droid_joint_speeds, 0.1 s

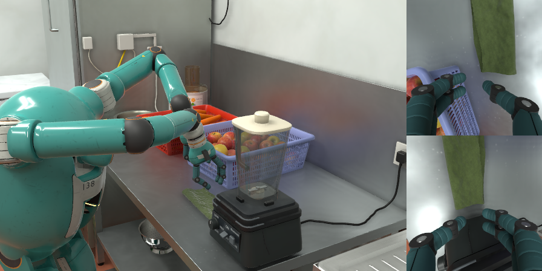R joints 109 9 -83 74 78 -71 50, 468 196 141, 31 16 -94, 70 63 34, 24, tips 0 -21 145, 12 20 146, -12 20 146. L joints 109 98 -109 136 -110 69 -86, 381 365 141, 28 20 -94, -82 -46 -34, 25, tips 0 21 146, 12 -21 147, -12 -20 147. Torso joints 469. Camera 808 -1121 782, -26 91 -33, 96 28 1

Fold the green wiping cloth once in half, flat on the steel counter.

done
